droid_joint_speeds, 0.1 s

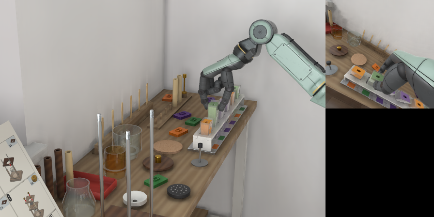R joints -38 -6 131 14 -90 -5, 356 309 111, -10 9 -99, 64 76 0, 13, tips 20 33 148, 21 75 150, 8 54 76, -13 51 67. Torso joints 653. Base. Camera -1054 955 681, 88 -30 -35, -32 -95 1

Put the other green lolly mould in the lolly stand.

[0.00, -0.03, -0.04, 0.00, 0.07, -0.02, 1.00, 0.000, 0.000, 0.000, 0.000, 0.000, 0.000, 0.000, 0.000, 0.000, 0.000, 0.000, 0.000, 0.000, 0.000, 0.000, 0.00]
